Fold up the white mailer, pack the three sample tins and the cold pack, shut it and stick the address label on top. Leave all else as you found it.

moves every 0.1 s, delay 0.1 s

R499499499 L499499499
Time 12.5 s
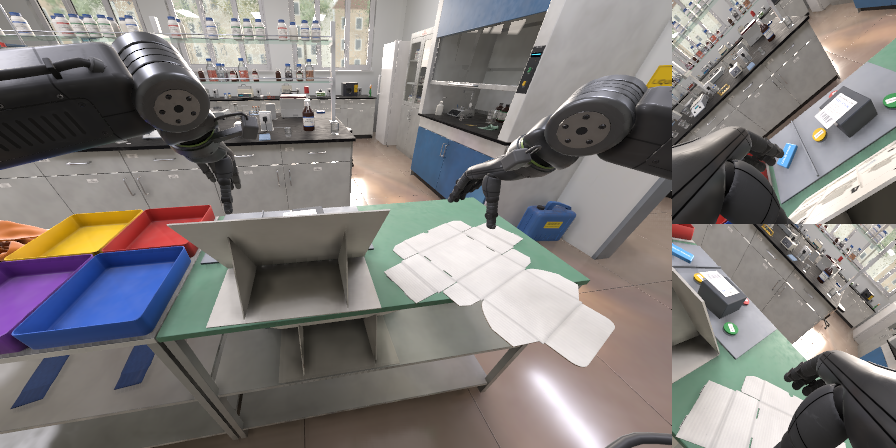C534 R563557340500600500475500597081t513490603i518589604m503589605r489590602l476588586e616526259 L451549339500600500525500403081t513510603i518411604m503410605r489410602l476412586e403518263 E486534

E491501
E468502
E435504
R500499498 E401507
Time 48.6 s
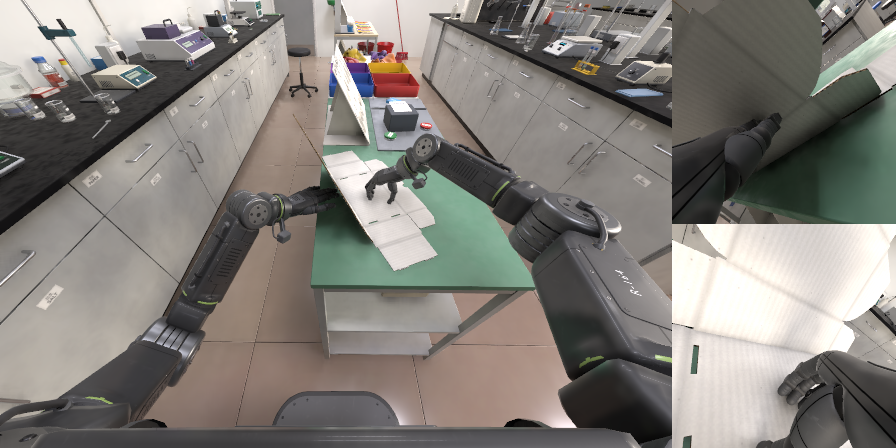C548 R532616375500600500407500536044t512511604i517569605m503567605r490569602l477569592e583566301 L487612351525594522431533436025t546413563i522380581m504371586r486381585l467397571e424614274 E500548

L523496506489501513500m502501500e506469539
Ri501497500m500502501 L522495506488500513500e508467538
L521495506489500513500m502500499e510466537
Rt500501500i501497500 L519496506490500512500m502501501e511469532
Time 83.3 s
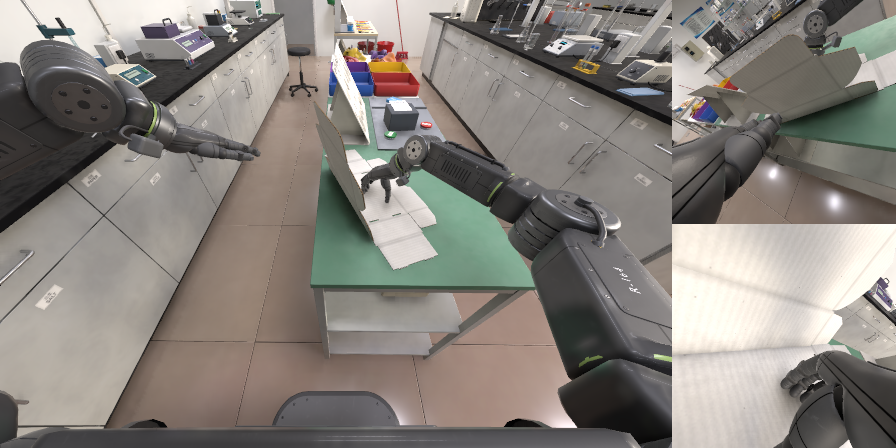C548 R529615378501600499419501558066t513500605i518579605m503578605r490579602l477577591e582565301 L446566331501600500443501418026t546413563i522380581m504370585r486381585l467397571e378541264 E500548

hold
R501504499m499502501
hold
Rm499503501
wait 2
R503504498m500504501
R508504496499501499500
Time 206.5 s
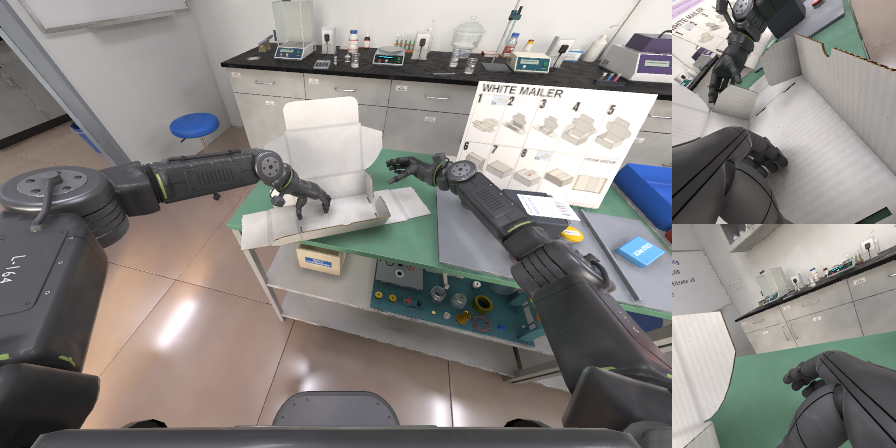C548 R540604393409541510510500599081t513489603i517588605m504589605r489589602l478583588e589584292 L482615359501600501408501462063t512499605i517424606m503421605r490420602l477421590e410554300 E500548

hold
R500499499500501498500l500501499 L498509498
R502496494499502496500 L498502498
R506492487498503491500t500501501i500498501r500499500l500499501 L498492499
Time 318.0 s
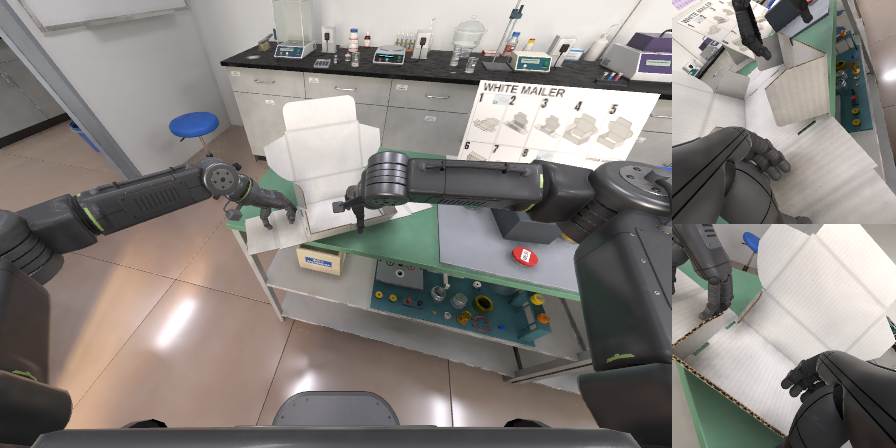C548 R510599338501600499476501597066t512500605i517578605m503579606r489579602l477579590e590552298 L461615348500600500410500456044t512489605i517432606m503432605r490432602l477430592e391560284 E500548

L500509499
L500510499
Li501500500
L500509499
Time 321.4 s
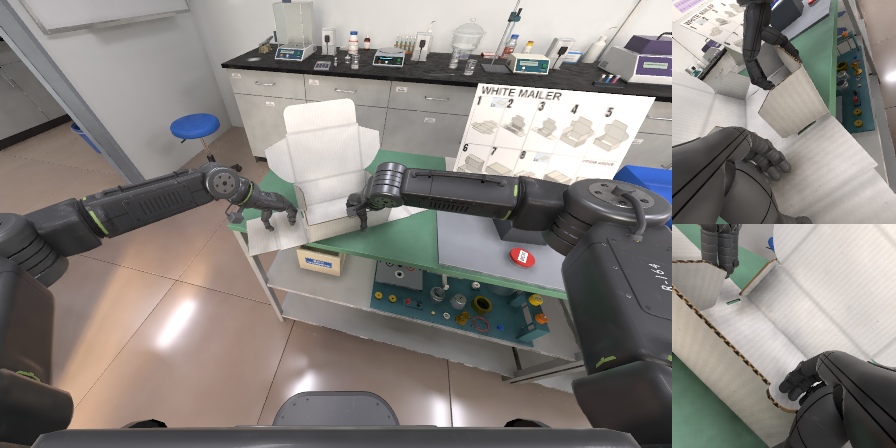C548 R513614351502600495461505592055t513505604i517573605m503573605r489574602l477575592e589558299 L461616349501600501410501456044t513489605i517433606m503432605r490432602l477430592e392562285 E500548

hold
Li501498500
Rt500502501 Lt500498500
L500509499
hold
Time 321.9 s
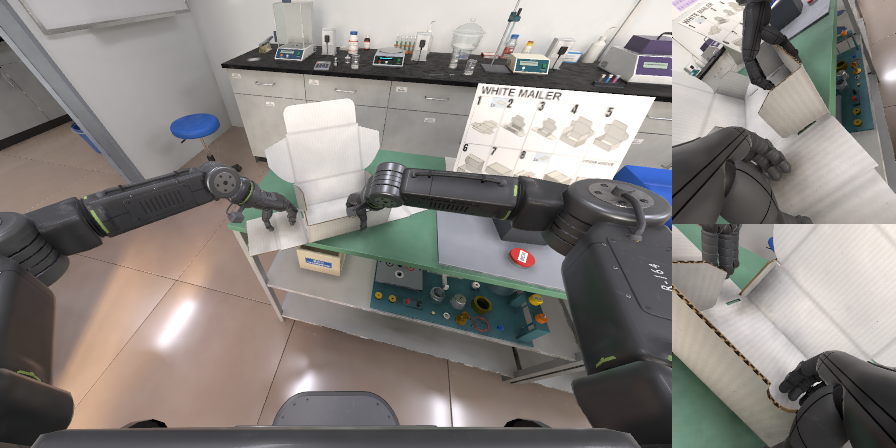C548 R513614351502600495461505592055t513506605i517573605m503573605r489574602l477575592e589558299 L461616349500600501410500456044t513489605i518433606m504432605r490432602l477430592e392561285 E500548

Rt500501500 Li500498500
hold
R500503500
R501506499 Lm499498501
R501508499
R501509498 Lt500498499
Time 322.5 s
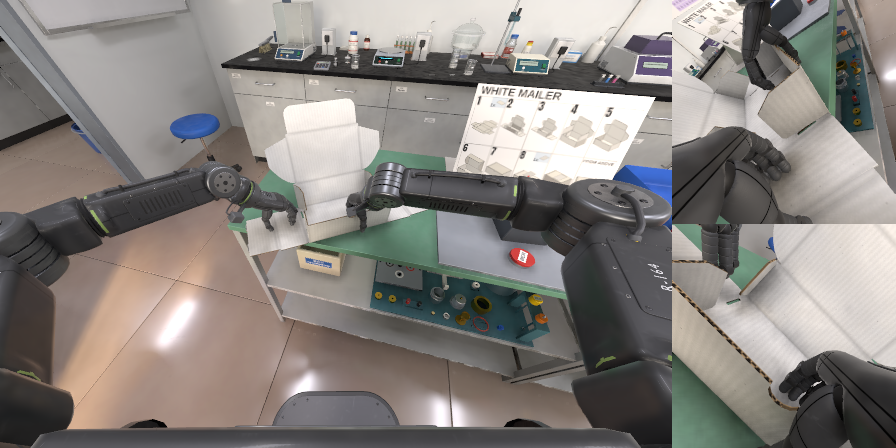C548 R513615351502600495461505592054t513506605i517573605m503573605r489574602l477575592e589559299 L461616349500600501410500456044t512489605i517432605m503432605r490432602l477430592e392561285 E500548

R500507499
R500506499t500500499 Li501498500
R501508499
R501509498 Lt500498500
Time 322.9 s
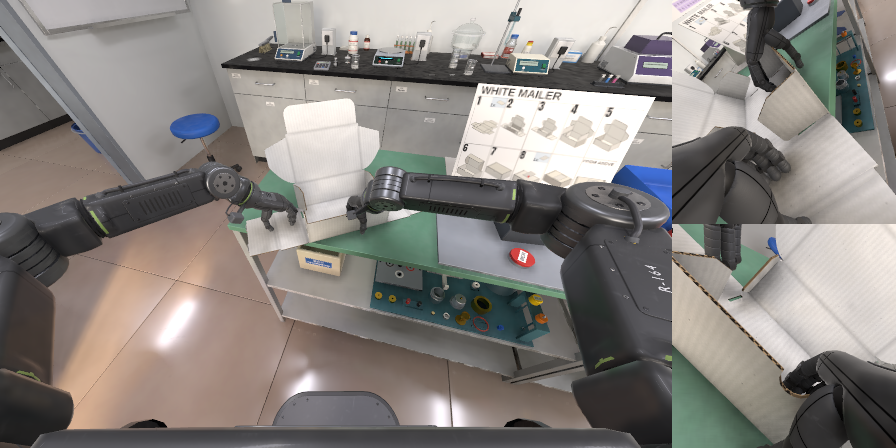C548 R513616351502600496461504592054t513507604i517573605m503573605r489574602l477575592e589560299 L461616349501600501410501456044t512489604i517432605m503432605r490432602l477430592e391562285 E500548

R501509498t500499500m500500501 Li501498500m500499501
R501510498 L500509499
R501511499
Ri501500501 Lt500498501
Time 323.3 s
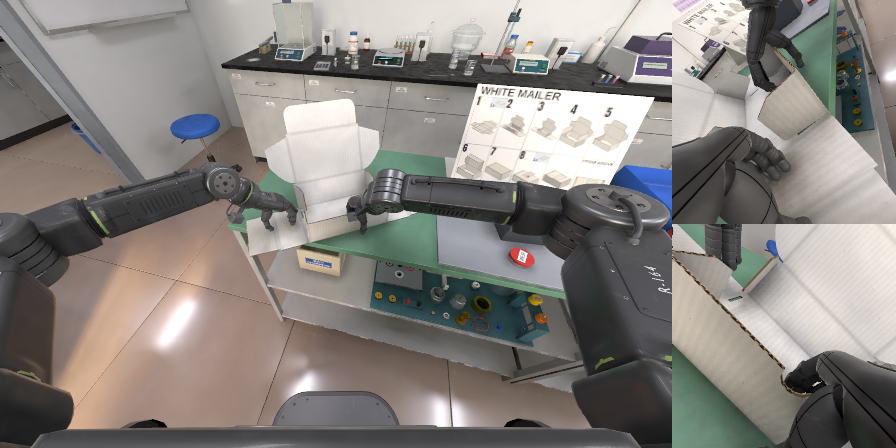C548 R513616351501600498461503592055t513506604i517573605m503573605r489574602l477575592e589560299 L461616349500600501410501456044t512489604i518432605m503432605r490432602l477430592e392562286 E500548

hold
Rm501500502
R501512499t500500501
hold
Lt501499500i499500500
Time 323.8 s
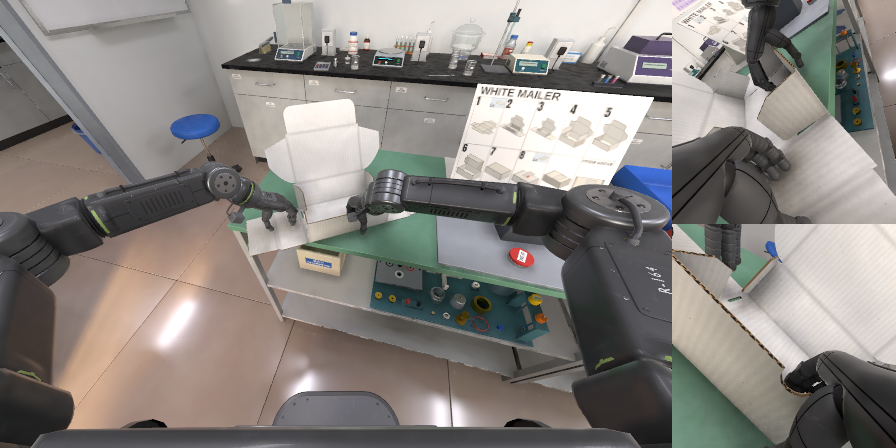C548 R513616351501600498461502592055t513505605i517572606m503573605r489574602l477575592e589560299 L461616349500600501410500456044t512488605i518431605m503432605r490432602l477430592e392562286 E500548

hold
Rt500502500i500499500m500499501r500496500l500497500
Rt501511499i500494500m500496500r500494500l500495500 Li500501500
Rt501520498i500489500m500494500 L500501501500500500500
Rt501518498 L500499501499500500500t502499500m501500501
Rt500510498i500488499m500491499r500498500l500498500 L499495500t502501501i500499501m501498501r500498500l500498500
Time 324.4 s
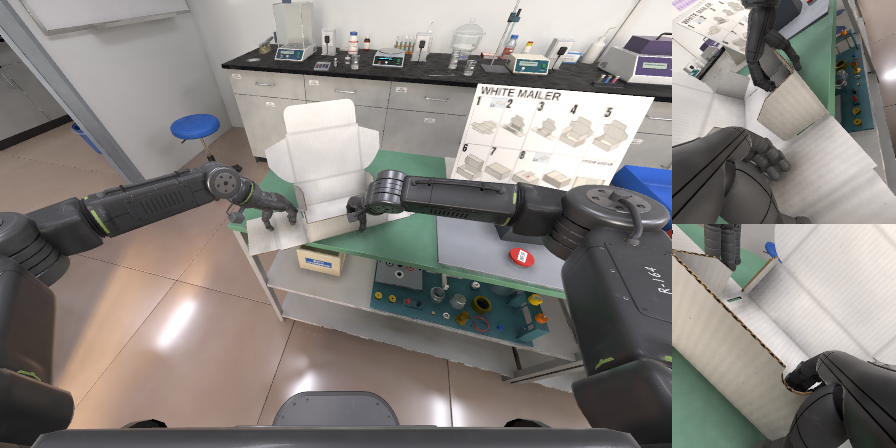C548 R513616351500600499461501592040t513518604i517571605m503571605r489568602l477570592e590560299 L461616349500600501410500456044t512489604i518432605m503432605r490432602l477430592e392561285 E500548

Rt500504499i500490499m500492500r500493500l500493500 L498488498t501503500i500498500m501497500
Rt500501500i500491500m500495500r500493500 L496479497500500499500t499502500i500499500m500498500r500499500l500499500
Rt500499500i500492500 L486480492501500497500t499506500i500495500m500495500r500495500l500496500
R502511496t500498500i500493500m500501500 L475486488502499495500t499502500i500499500m499499500r500499500l500499500
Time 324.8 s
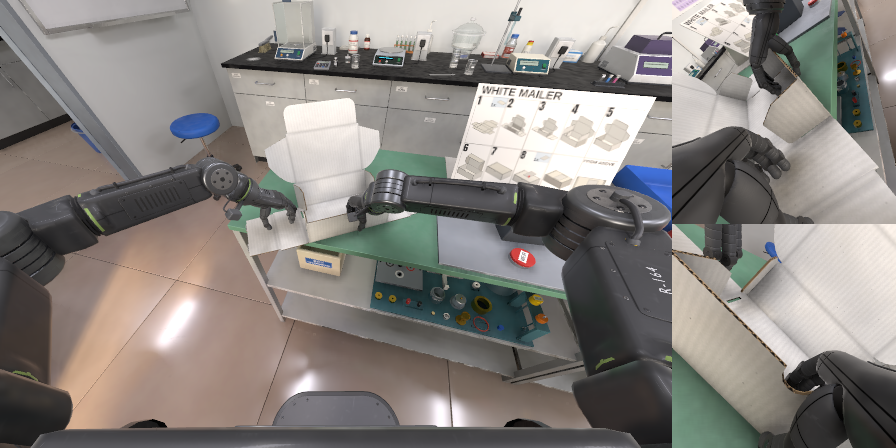C548 R513616351500600498461502592037t513517604i517571605m503564604r489562602l477563592e590560298 L460612348501600501410501456048t513490605i518430605m504429606r490430602l477428592e390560283 E500548

Rt500497500i500494500 L465494484503498494500t500507500i500494500m499495500r500494500l500497500
Rt500499500i501492501m500499501r500498500l500498500 L462499481503498493500t500503500i500498500m500498500r500498500
Rt500499500i501492501m500499501 L461500481503498492500t500508500i500493500m500493500r500492500l500494498
Rt500499500 L462501480503498491500t500503500i500497500m500497500r500497500l499495498
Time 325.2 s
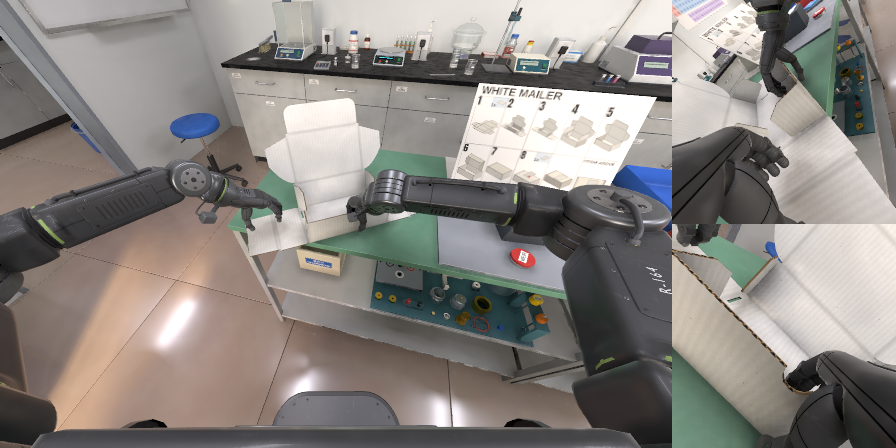C548 R513616351500600498461502592040t513515604i517571605m503564605r489560602l477562592e590560298 L449609343508600504411509455059t513496605i518425606m503425606r490425602l477426592e381561271 E500548

R502511497i500493500 L462500481504498490500t500507500i500493500m500493500r500493500l499493497
Rt500499500 L463501479505498489500t500503500i500497500m500497500r500497500
L465503477506497487500t500507499i500493499m500492499r500492500l499492496
L469506476508496485500t500503500i500497500m500496500r500496500l499494497
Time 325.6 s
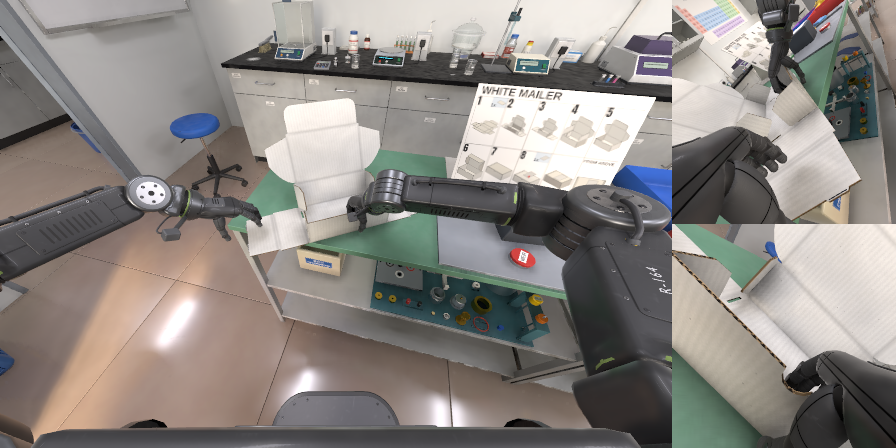C548 R513616351500600498461502592040t513514604i517571605m503564605r489559602l477561592e590560298 L437610336519598510414522454072t513503605i518419606m503419606r490418602l477421590e374561256 E500548

Rt500499500 L474512476509495484500t500505499i500495499m500494499r500495500l500494497
L478517479509494484500m500497500l499495497
L484516485507495488500
hold
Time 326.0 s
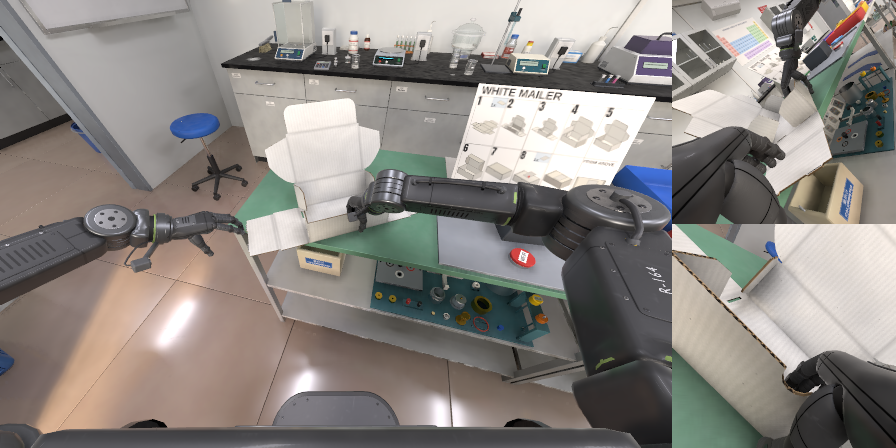C548 R513616351500600498461502592041t513513604i517571605m503564605r489559602l477561592e590560298 L429613329536591521423542452081t513508604i518413605m503412605r490412602l477416588e371560244 E500548

R502512497e497503500 Le500505495
hold
Rm500500501 Le501509496
hold
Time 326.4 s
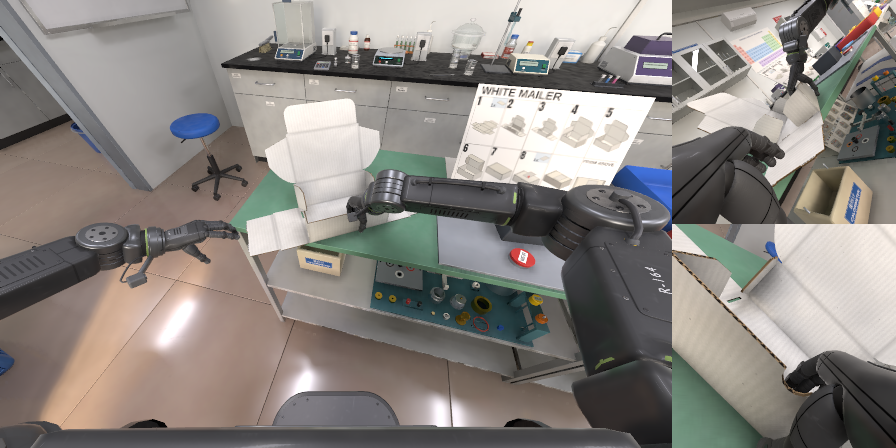C548 R513617351500600498461502592041t513513604i517570605m503564605r489559602l477561592e590560298 L427615328539589524425546452081t513509604i518413605m503412605r490412602l477416588e371561243 E500548

Le501512496
Le501513495
Le501516494
Le502517494
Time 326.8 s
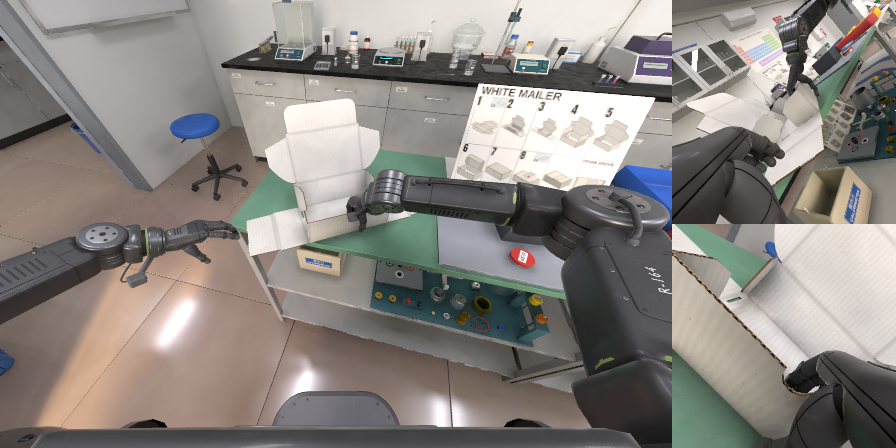C548 R513617351500600498461502592041t513513604i517570605m503563605r489559602l477561592e590560298 L427615328539589524425545452081t513509604i518413605m503412605r490412602l477416588e371565241 E500548

Le503520493
Le505525492
L501500500e507531491
Lt500499501i500501501m500502500r500501500l500498499e510537491
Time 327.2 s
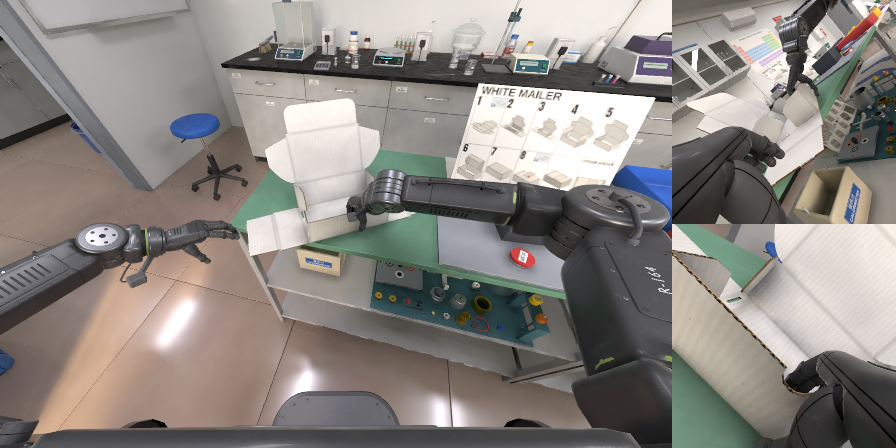C548 R513617351500600498461502592041t513513604i517570605m503563605r489559602l477561592e590560298 L427615328539589524425546452081t513509604i518413605m503412605r490412602l477416588e372573239 E500548

L499506497502499496500t500502500i500499500m500499500r500498500l500496498e512540486
L495516493506497491500t501500500i499500500m500500499r500500499l500497499
L493527491509495487500t500502500i500498500m500498500r500498500l499497499
L495535492510494485500
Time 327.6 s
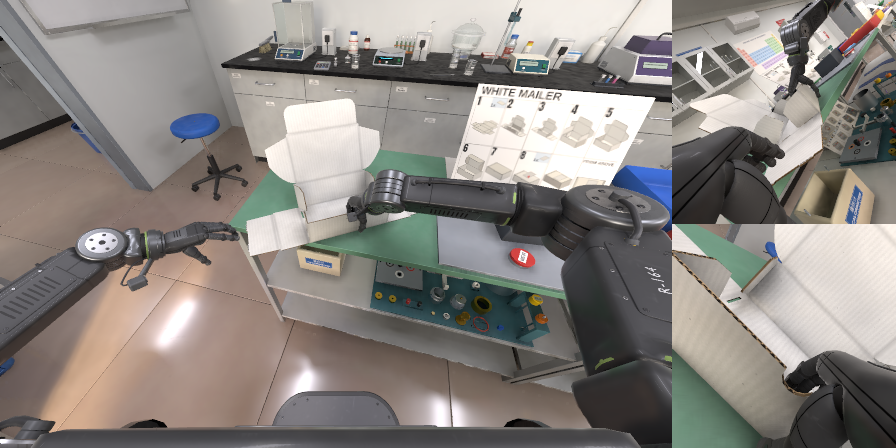C548 R513616351500600498461502592041t513513604i517570605m503563605r489559602l477561592e590560298 L427618327544586527429552453081t513509604i518412605m503412605r490412602l477413586e377587233 E500548

L501539496510495486500
L508540499509496487500
L518533503507497490500
L528523507505498493500l500498499
